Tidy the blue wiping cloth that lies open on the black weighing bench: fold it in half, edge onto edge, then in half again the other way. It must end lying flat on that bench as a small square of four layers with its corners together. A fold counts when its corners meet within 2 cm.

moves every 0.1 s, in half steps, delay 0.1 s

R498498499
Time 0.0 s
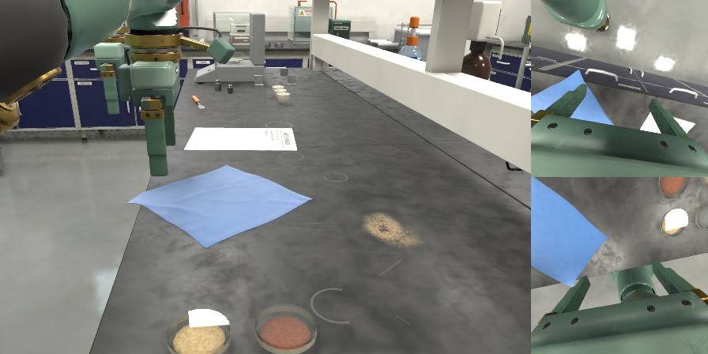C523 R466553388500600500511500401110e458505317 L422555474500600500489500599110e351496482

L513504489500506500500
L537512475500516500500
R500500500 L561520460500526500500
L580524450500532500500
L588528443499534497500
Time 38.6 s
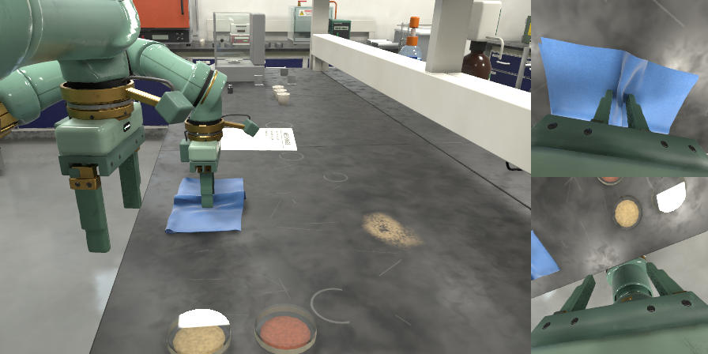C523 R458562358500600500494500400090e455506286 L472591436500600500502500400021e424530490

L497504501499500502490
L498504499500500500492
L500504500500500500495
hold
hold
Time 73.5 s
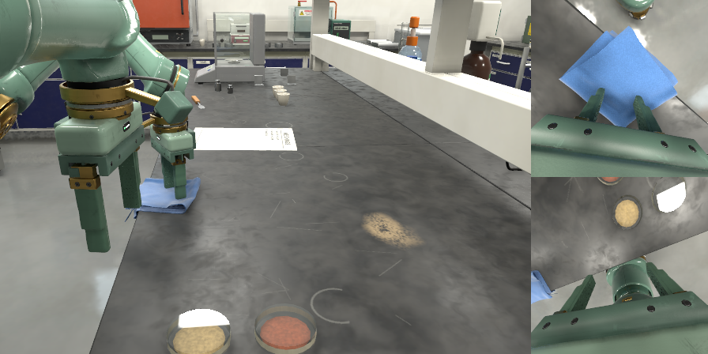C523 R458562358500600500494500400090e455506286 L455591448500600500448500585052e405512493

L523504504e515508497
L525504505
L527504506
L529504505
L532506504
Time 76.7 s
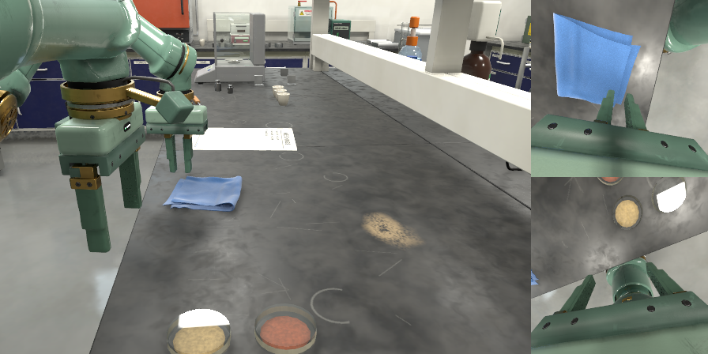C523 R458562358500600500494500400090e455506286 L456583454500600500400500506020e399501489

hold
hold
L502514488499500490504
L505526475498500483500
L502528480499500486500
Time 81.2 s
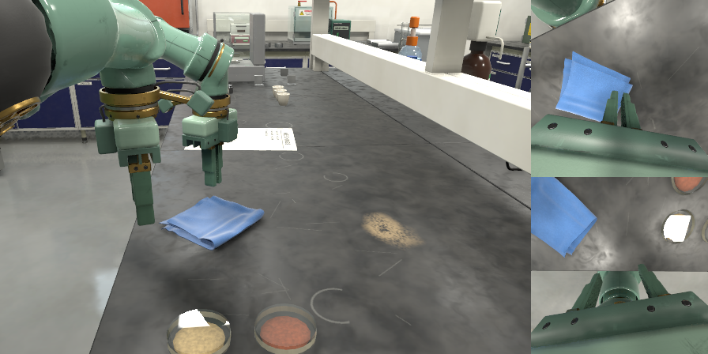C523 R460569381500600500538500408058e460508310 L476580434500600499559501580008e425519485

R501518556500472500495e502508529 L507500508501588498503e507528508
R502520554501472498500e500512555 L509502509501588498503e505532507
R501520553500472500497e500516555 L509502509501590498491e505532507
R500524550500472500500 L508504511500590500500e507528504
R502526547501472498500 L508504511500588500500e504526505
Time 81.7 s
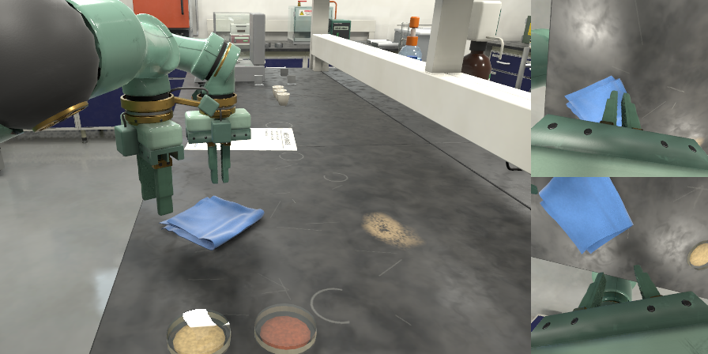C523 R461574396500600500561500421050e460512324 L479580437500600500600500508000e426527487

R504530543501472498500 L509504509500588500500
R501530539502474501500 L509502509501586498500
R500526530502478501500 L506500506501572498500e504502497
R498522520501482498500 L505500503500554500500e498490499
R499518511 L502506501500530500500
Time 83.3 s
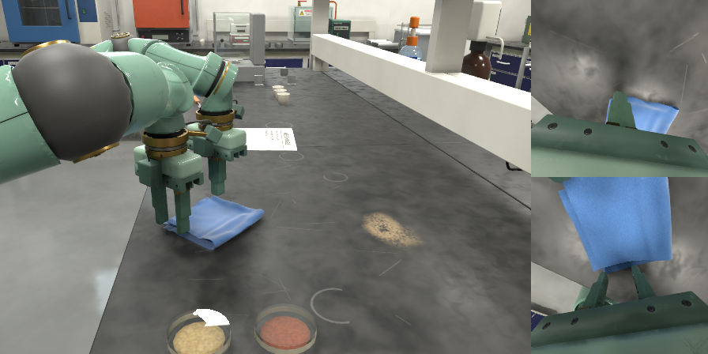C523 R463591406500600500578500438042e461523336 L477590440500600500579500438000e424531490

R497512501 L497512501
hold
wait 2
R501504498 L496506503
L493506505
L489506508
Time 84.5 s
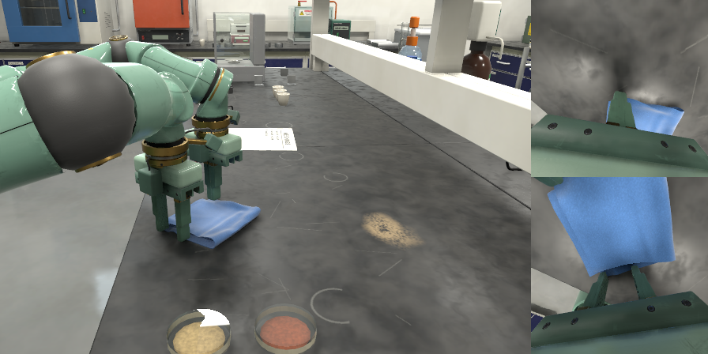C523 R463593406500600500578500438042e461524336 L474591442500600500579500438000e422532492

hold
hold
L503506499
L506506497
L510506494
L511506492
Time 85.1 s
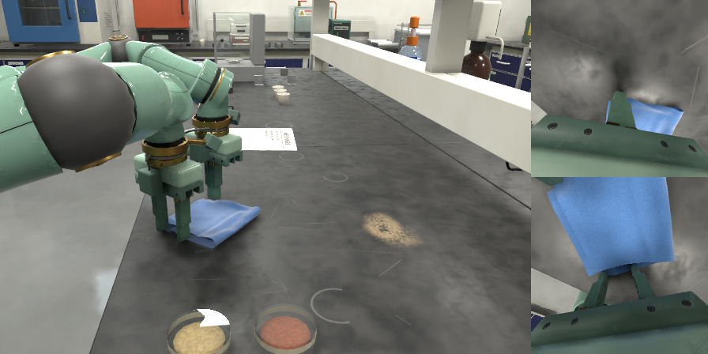C523 R463593406500600500578500438042e461524336 L476591441500600500579500438000e423532491

L512506491
L511506492
L506506497
L503504499
R500494500 L502496501
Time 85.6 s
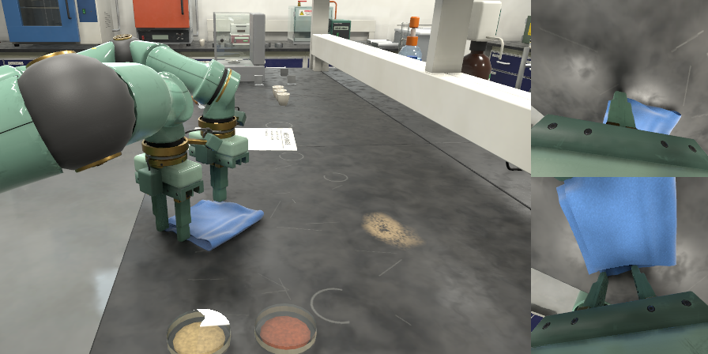C523 R463593406500600500578500438042e461524336 L478591439500600500579500438000e425531489

R500482500 L502484501
R500468500 L503470504
R498462499500504500503 L505462507501496498521
R496470507500526500500 L509470509501474498500
R495482518500550500503 L509482512500450500533
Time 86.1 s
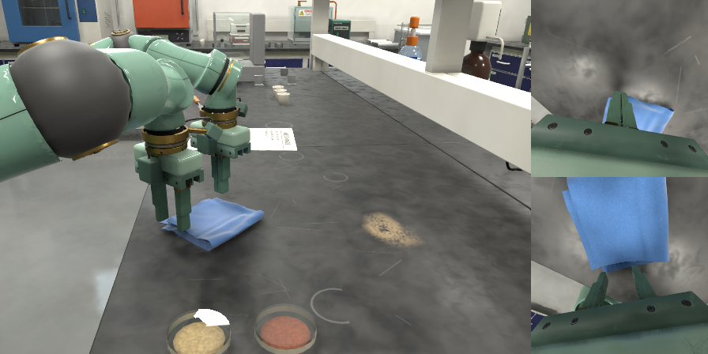C523 R463586407500600500576500435045e460520336 L479585441500600500581500441021e424527488

R494488527500566500500 L512486516499434497500
R494488531500574500503 L515488518499426497526e494484499
R493490533500576500500 L516490520501424498500e500486496
R493494533500576500504 L516492520501424498526e501484494
R493496533500578500500 L516492520501424498500
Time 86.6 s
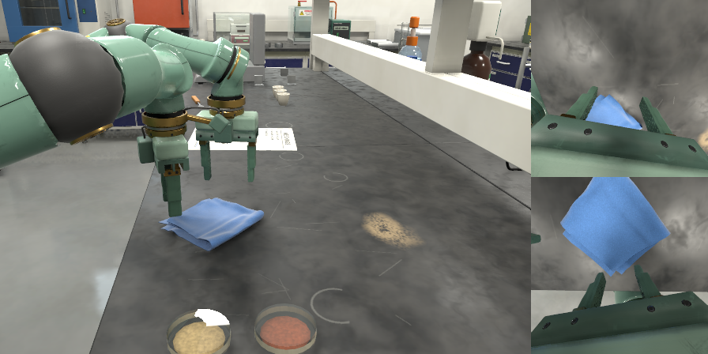C523 R461583415500600499513499401055e456520344 L483582446502600501599498510101e424522487

R492496535501578498500 L516492520501424498509
R493498530501576498500 L514496519501422498500
R494498527500574500500 L514496517501426498500e499486493
R496496520502562501500 L509494512501440498500
R497498514501546498500 L507498508501454498500
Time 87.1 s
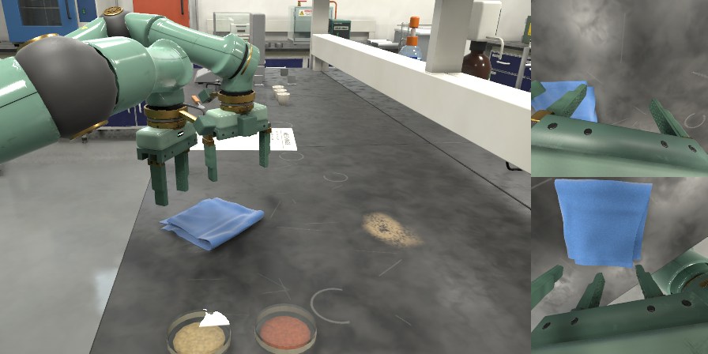C523 R460583423500600499451499413055e452522352 L487581450502600502574497567110e424517485

R496504507501526498500 L503504504499474497500
R496512503 L497512501
R500510500 L498510499
hold
hold
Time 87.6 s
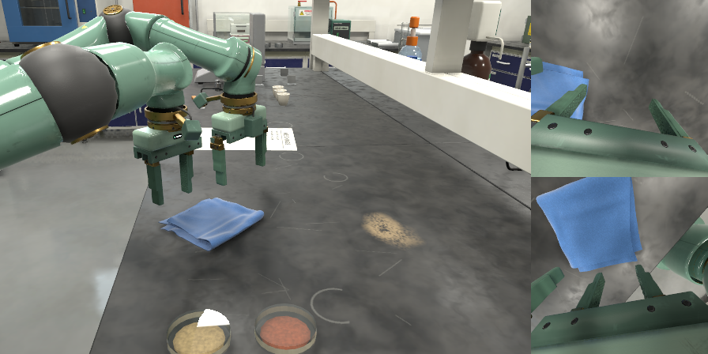C523 R460584424500600500438500422055e452523353 L488583451502600502562497578110e424517484

hold
R498512504500504500500 L493512496
R499522506500508500500e504526505 L488522493
R499526506500506500500e506532506 L490528497
R499528502e506526501 L496528500
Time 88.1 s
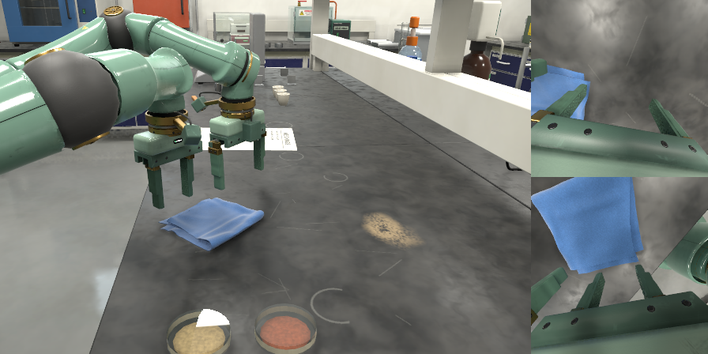C523 R460587425500600500435500424055e452528354 L486586450502600502562497578110e424518485

R500528500 L497526501
R500524500 L498522499
R498514499 L498512499
hold
L500506500
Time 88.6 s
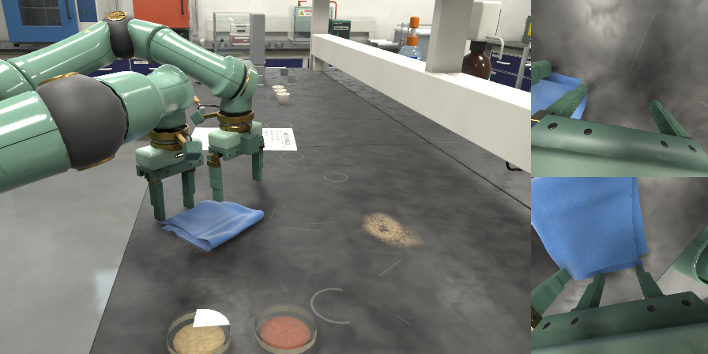C523 R460593425500600500435500424055e453530354 L486591450502600502562497578110e425520485

hold
hold
L500504504503500499500
L498504508
L497504510
L496504511
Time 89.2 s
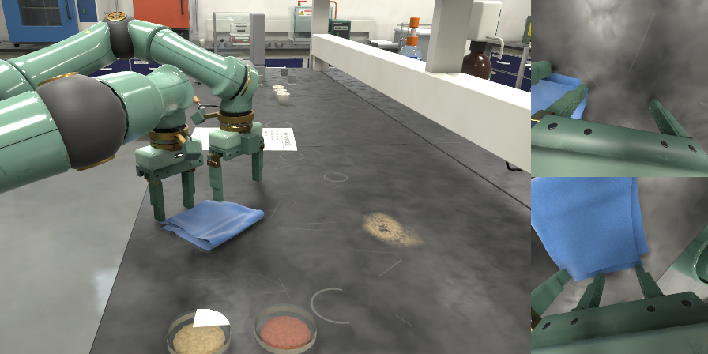C523 R460593425500600500435500424055e453530354 L486591451502600501562498578110e424520486

L494504511
L495504509
hold
hold
hold
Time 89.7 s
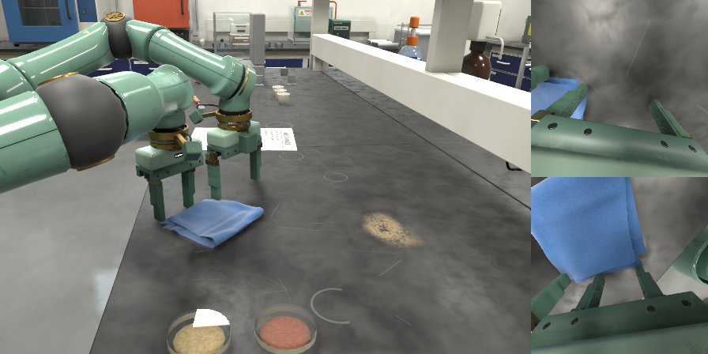C523 R460593425500600500435500424055e453530354 L485591452502600501562498579110e423520487

L497504505
L494504506
L493504508
L494504506
L493504505e494504506
L493504505e497508505
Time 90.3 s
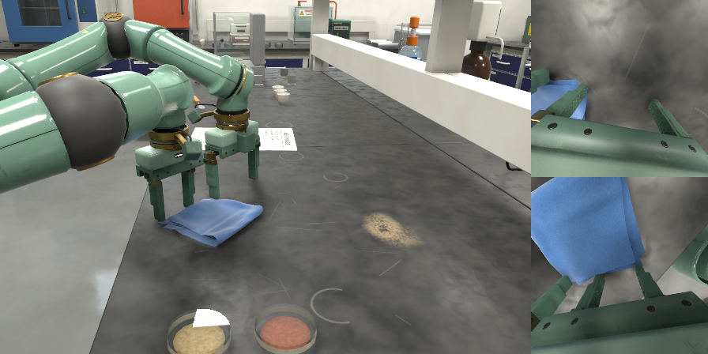C523 R460593425500600500435500424055e453530354 L484591453502600501562498579110e421521488

hold
hold
hold
L501504498
L503504495
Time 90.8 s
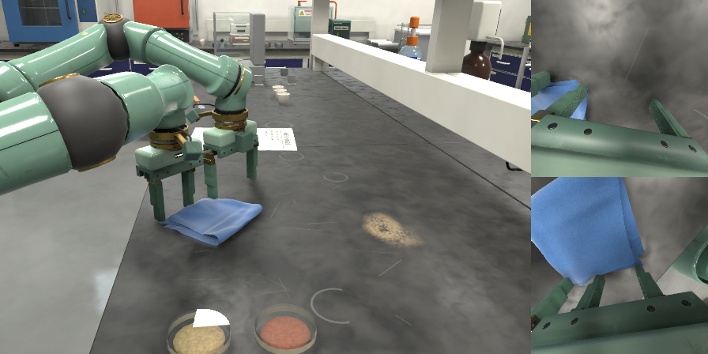C523 R460593425500600500435500424055e453531354 L483591453502600501562498579110e421521489

L504504493
L505504491
L508504490
L507504492
L505504496
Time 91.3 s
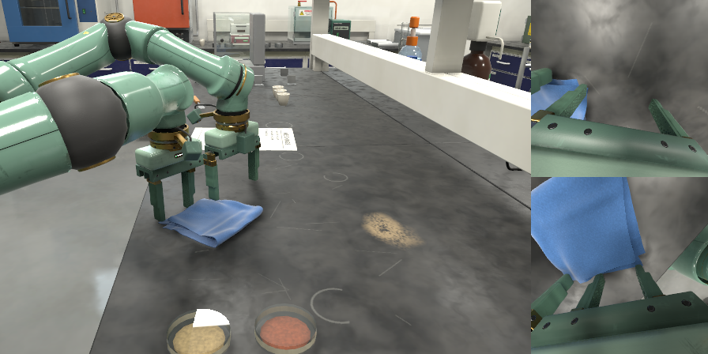C523 R460593425500600500435500424055e453531354 L484591451502600502562498578110e423521487

L503502499
L502494501
L503484504
L504470505
L506464506
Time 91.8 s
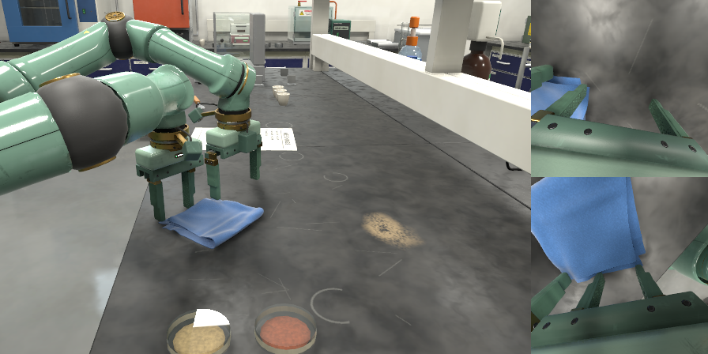C523 R460593425500600500435500424055e453531354 L485589451502600502562497578110e423519486

L504476505
hold
L500498500
hold
R500502500
R500494500
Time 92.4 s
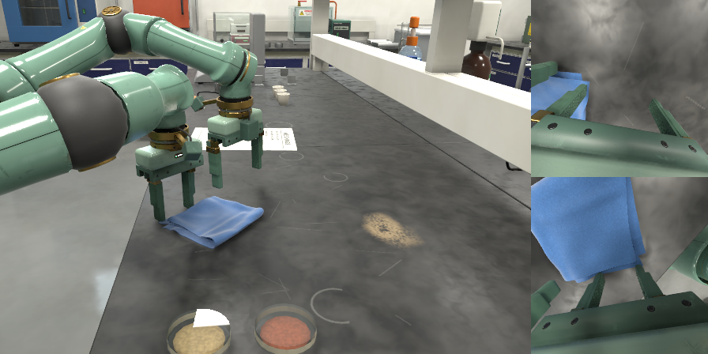C523 R460593425500600500435500424055e453531354 L486585452502600503562497578110e423518486

R500482500
R498468499
R497464496500496500494
R498470492500474500500
R497480485500446500492
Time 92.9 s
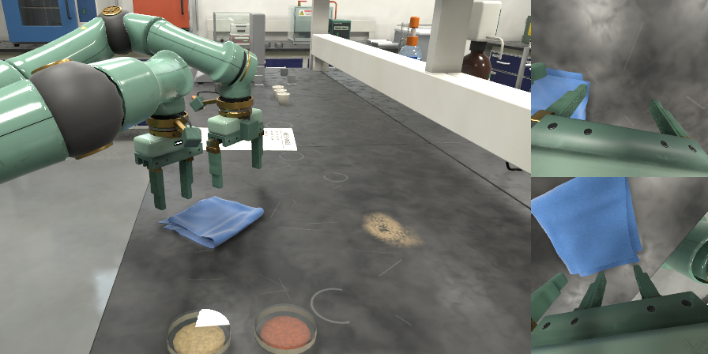C523 R460586425500600500441500419049e453526353 L486584452502600502562497578110e423517486

R495486477500428500500
R495488472500422500491
R493492471500420500500
R494494469500418500496
R493496471500418500500
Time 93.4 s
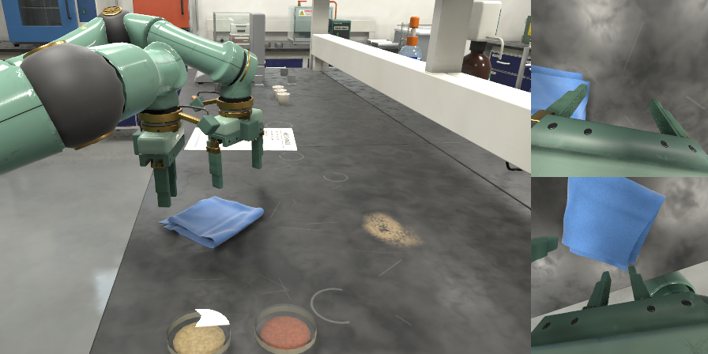C523 R458583417501600501510501401028e456522345 L486585452502600502562497578110e423517486

R494498474499422502500
R495498479497434501500
R496498486498452499500
R497506494500474500500
R499512497
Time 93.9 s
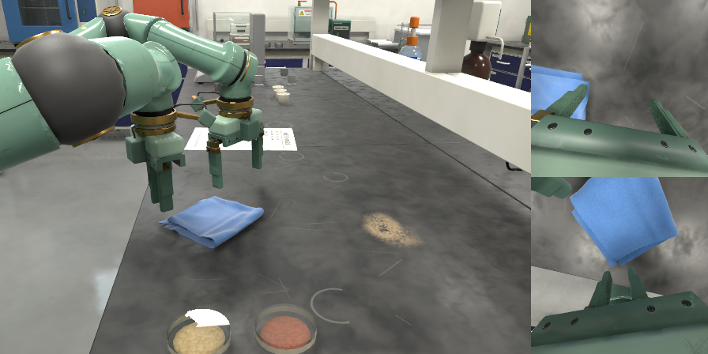C523 R457584413500600500559500419028e458520341 L486584452502600502562497578110e423517486

R500510500
R500502500500500500500
hold
R498498499
R497502501500502500500
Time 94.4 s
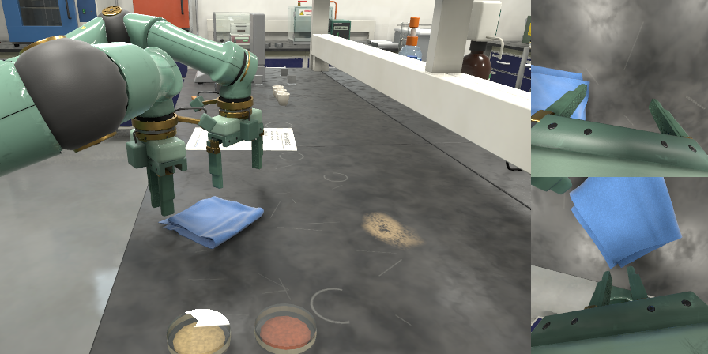C523 R458585413500600500560500420028e458521341 L486585452502600503562497578110e423517486

R498510504500514500500
R497520505500526500500
R497524505500528500500
R497526501500524500500
R498526499
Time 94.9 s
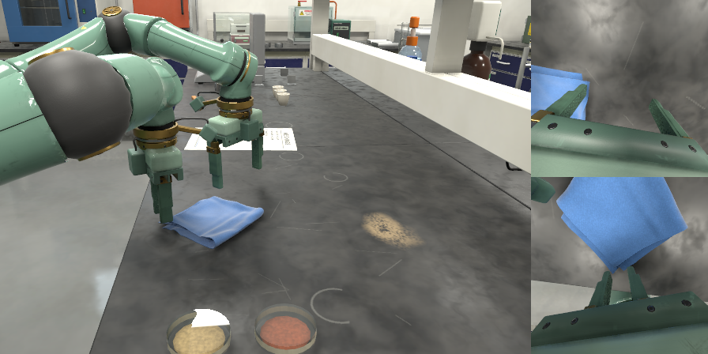C523 R457590414500600500543500410028e459524343 L486585452502600502562497578110e423517486

R498524499500504500500
R497514501
hold
hold
R497504501500498500495
R498504504500498500490
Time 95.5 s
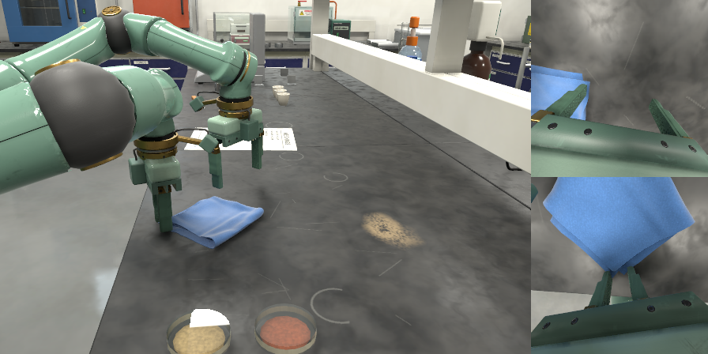C523 R457593414500600500541500409028e459526343 L486585452502600503562497578110e423518486

R497504505
R495504504500500500497
R495504504
R495504504500500500497
hold
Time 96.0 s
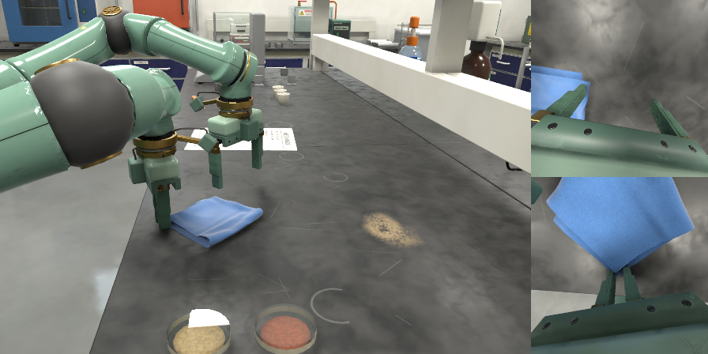C523 R457593415501600500542500409012e458526344 L486585452502600503562497578110e423518486

hold
R499504502
hold
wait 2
R497494501
R497484501502500501508
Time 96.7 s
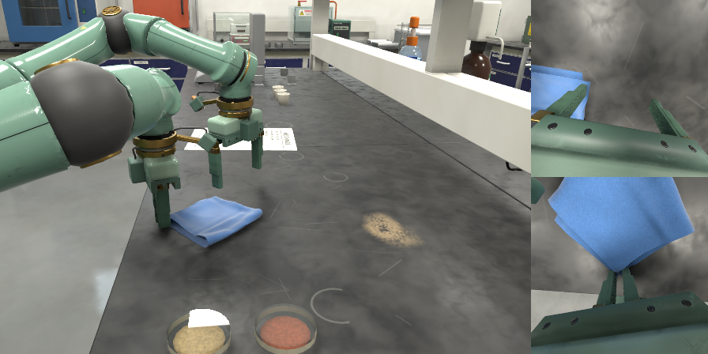C523 R457593415501600500542500409012e458526344 L486585452502600503562497578110e423518486

R499472497
R502468492500498500514 L498498499
R505470491498490499500
R505474491500484500500
R501484494500488500500
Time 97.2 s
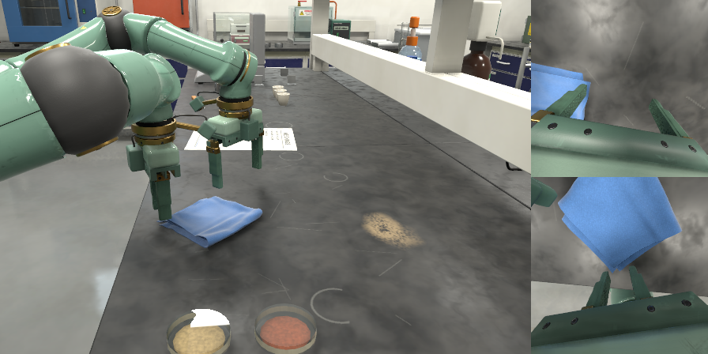C523 R457586414501600500546500411034e458521342 L486585452502600502562497578110e423518486

hold
hold
hold
R495508509500484500488
R490516518500468500483
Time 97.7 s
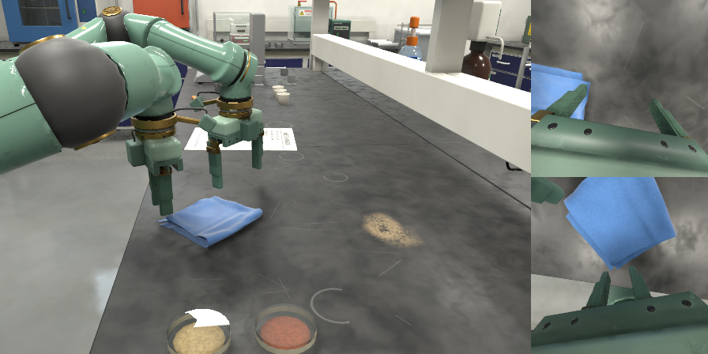C523 R457585414500600500550500414034e457521343 L486585452502600503562497578110e423517486

R488522521496464498500
R490522518496466495500
R494522511497478496500
R498520504
R500516500
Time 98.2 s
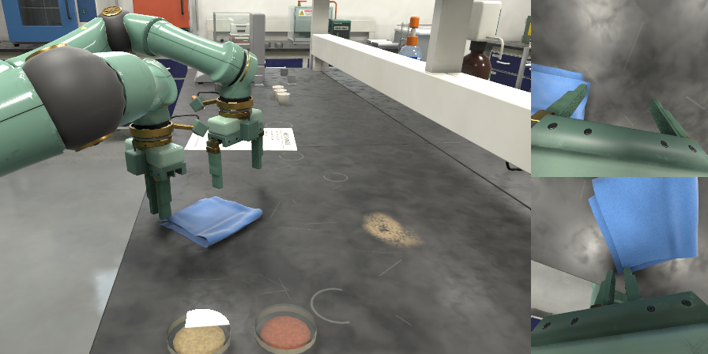C523 R455591418502600498572497430017e455524348 L486585452502600503562497578110e423517486

R498512499
hold
R498506499
hold
hold
R499506497499500502496
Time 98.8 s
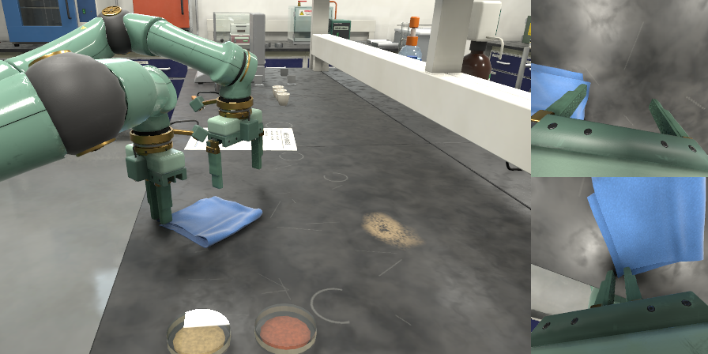C523 R455592418503600498571497430017e455525348 L486585452502600503562497578110e423518486

R502506496499500502490
R503506495
R505506496
R505506496
R502506496500500500500
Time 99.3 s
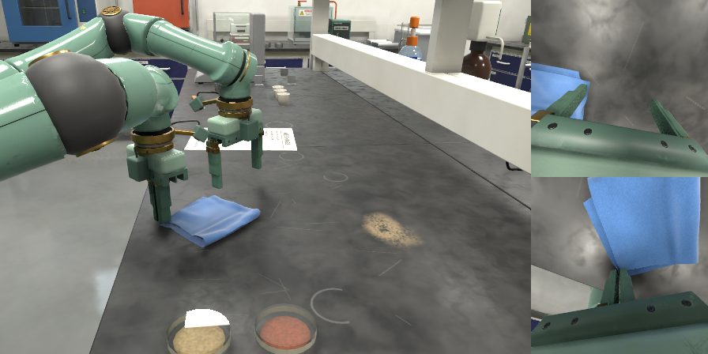C523 R456592418503600498572497430005e456525348 L486585452502600503562497578110e422518486

hold
hold
hold
R497506501499502502508
R495504502499502502509
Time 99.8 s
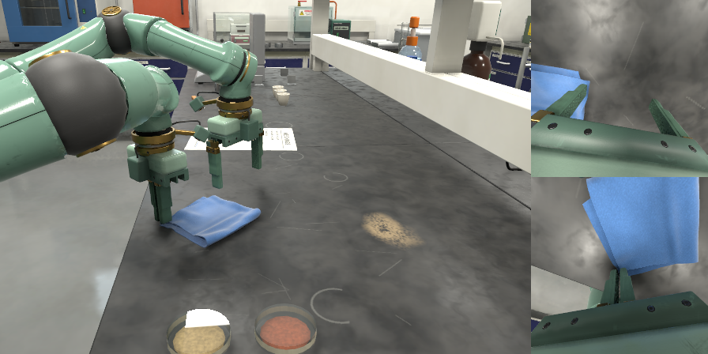C523 R456592418503600498571497430013e456525348 L486585452502600503562497578110e423518486

R495496502500500500500
R495486502500500500508
R494474503500506500500
R495468502500512500512
R502470488503518504500
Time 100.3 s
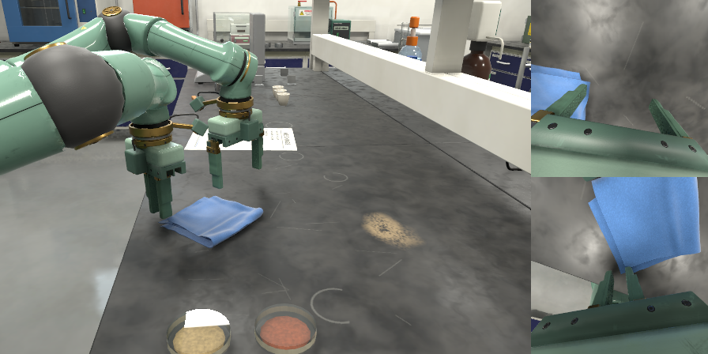C523 R455588418503600498568496427034e454522348 L486585452502600502562497578110e423517486

R512476475506520506500e522500464
R509486480
R502496492502504501500
hold
hold
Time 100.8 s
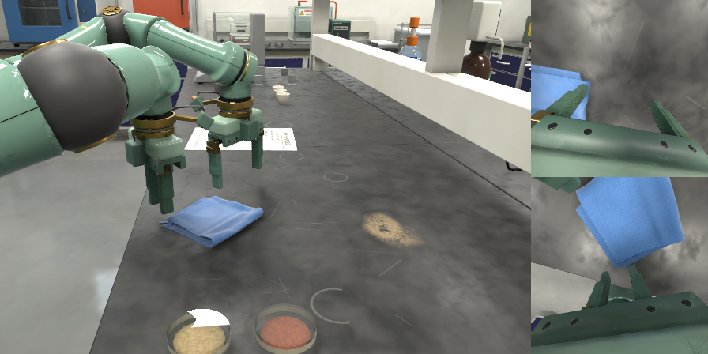C523 R457585415500600500561500421034e457522343 L486585452502600502562497578110e422517486

R497496501500524500497 L494486506500500500494
R497492501503550499500 L488470514500500500485
R496492503504570497500 L482460524e475496516
R498496504504584497494 L476456530499500502491
R495498504505592498500 L474456536
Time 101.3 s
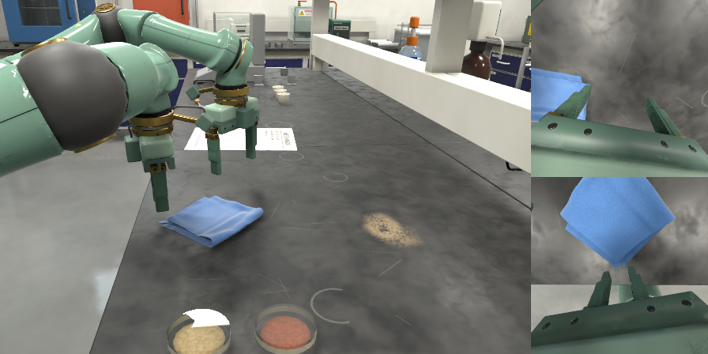C523 R457584415502600502516502401025e458522343 L482577457502600502562497578086e417516489

R496500503505592498496 L473458537499500502491
R496502503505592498500 L473462537
R495504504504594497497 L473466537499500502490
R495506504504594497500 L473468537
R496506503506592497500 L474470536499500502500
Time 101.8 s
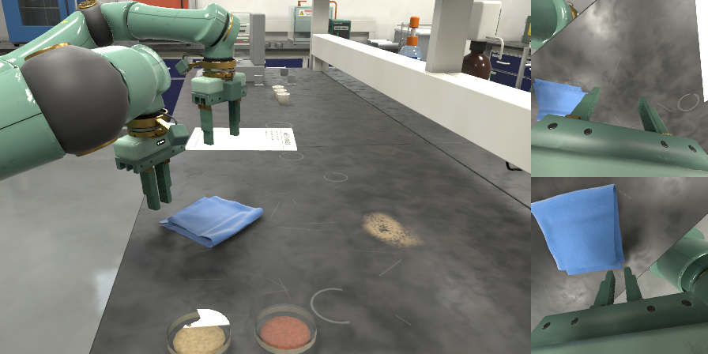C523 R456585417507600503428507431018e458523343 L475566469501600501562499578067e407514494

R497506501506592497500e503514504 L475472532
R499504502504590497500 L477476529499498502500
R498502504504576497500 L483482523
R496502503503556499500 L489486517501500503500
R498510499503530499500 L493490508
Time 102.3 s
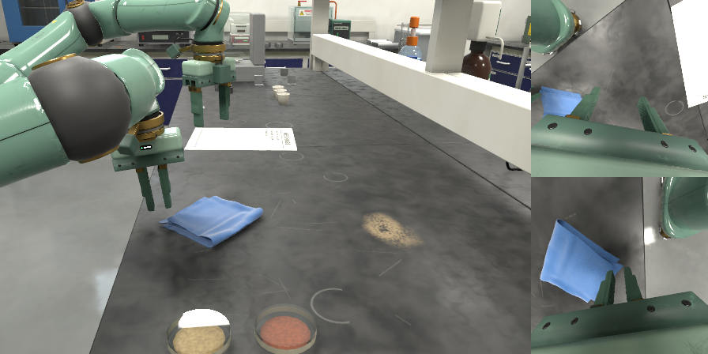C523 R455586417510599501401510492018e457525345 L470561475500600500562500578067e402514496

R498516499
R498510499 L498500499500500500500
hold
R500500500
hold
R498502499
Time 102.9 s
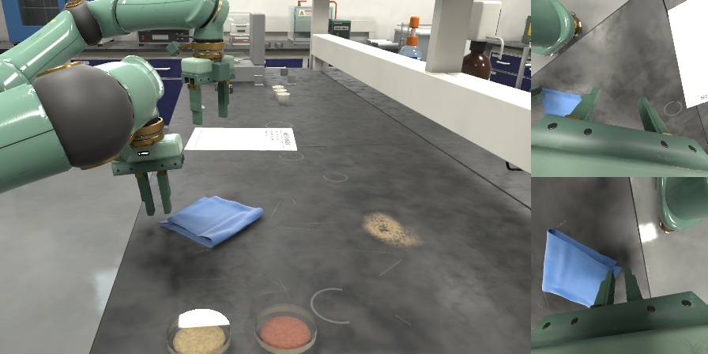C523 R455588417511599501401511494018e458527346 L470561475500600500562500578067e401514496

R498508499
R498518499
R498522499
R500518500
R500510500
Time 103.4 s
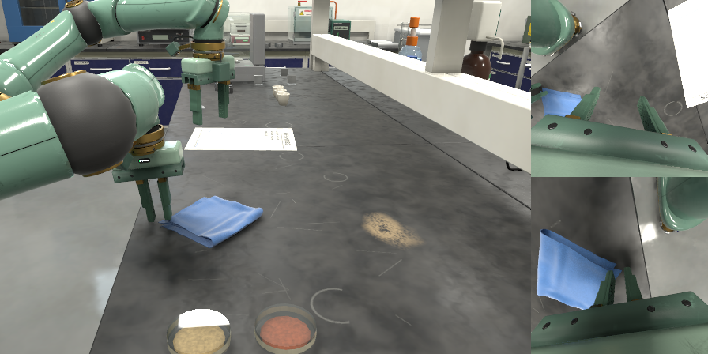C523 R455592417511599501401511494018e458529346 L470561475500600500562500578067e401514496

hold
hold
R500504500500500500495
R503504499500500500491
R504504500
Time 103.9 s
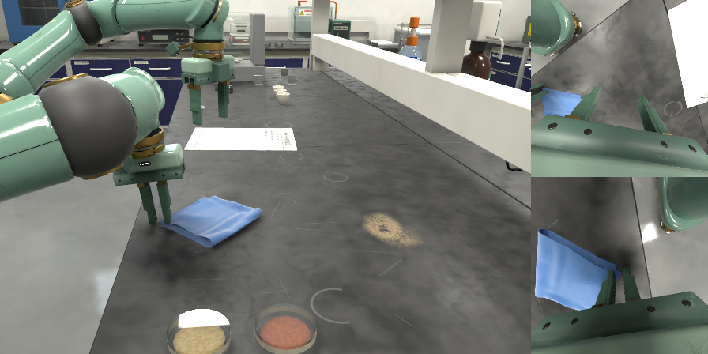C523 R456593417511599501401511494008e458529346 L470561475500600500562500578067e401514496

R507504499499500502495
R507504499
R504506500
hold
R503506499
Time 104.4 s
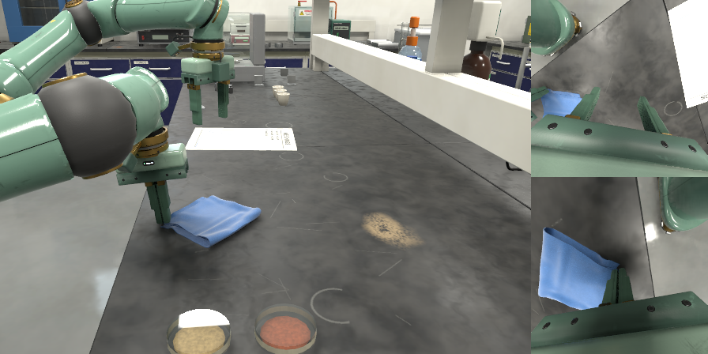C523 R457593417511599500401511493001e458529346 L470561475500600500562500578067e401514496

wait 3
R496504498500500500513
R489504499500500500515
R491502500
R493498501
R494490499
